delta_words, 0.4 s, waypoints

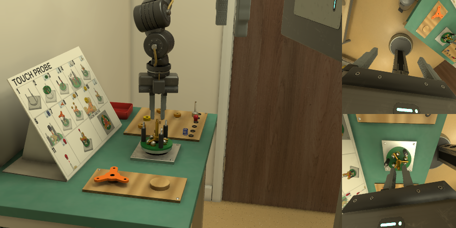R -26 476 1297, 0 100 0, 100 0 7, 18. L 113 140 875, 0 100 0, -18 0 98, 110. Camera 592, 1 34 94, 100 -3 0

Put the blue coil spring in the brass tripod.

R right 39 up 12 away 56 tipaway 0 open 5 L right 1 tipaway 0
